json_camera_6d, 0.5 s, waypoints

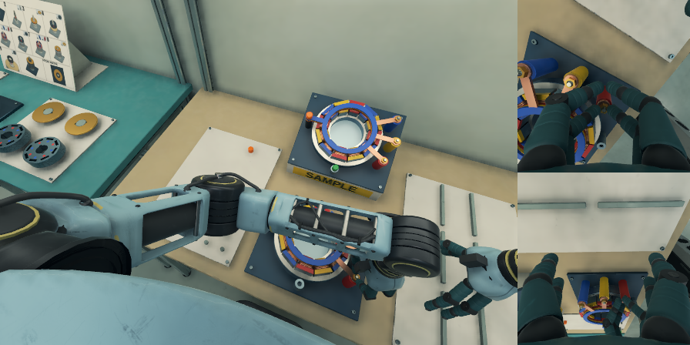R 380 219 506, -23 45 86, -38 77 -51, 112, tips 19 -66 132, 19 66 131, -19 66 131, -19 -66 131. L 235 223 526, 9 54 84, 11 83 -55, 1, tips 19 10 130, 19 -7 129, -19 -12 130, -19 13 130. Base. Camera 1530, 0 -55 -83
{"right": {"position": [0.380, 0.219, 0.506], "rotation": [0.893, 0.451, 0.006, -0.385, 0.768, -0.511], "gripper": 0.112, "thumb": [0.019, -0.066, 0.132], "index": [0.019, 0.066, 0.131], "middle": [-0.019, 0.066, 0.131], "ring": [-0.019, -0.066, 0.131]}, "left": {"position": [0.235, 0.223, 0.526], "rotation": [0.991, -0.136, -0.015, 0.106, 0.830, -0.548], "gripper": 0.001, "thumb": [0.019, 0.010, 0.130], "index": [0.019, -0.007, 0.129], "middle": [-0.019, -0.012, 0.130], "ring": [-0.019, 0.013, 0.130]}, "base": [0.000, 0.000, 0.000]}

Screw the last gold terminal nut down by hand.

{"right": {"position": [0.380, 0.219, 0.506], "rotation": [0.893, 0.450, 0.005, -0.385, 0.768, -0.512], "gripper": 0.112, "thumb": [0.019, -0.066, 0.132], "index": [0.019, 0.066, 0.132], "middle": [-0.019, 0.066, 0.132], "ring": [-0.019, -0.067, 0.131]}, "left": {"position": [0.234, 0.231, 0.523], "rotation": [0.932, 0.245, -0.267, -0.353, 0.777, -0.521], "gripper": 0.001, "thumb": [0.019, 0.010, 0.130], "index": [0.019, -0.007, 0.128], "middle": [-0.019, -0.007, 0.129], "ring": [-0.019, 0.008, 0.129]}, "base": [0.000, 0.000, 0.000]}
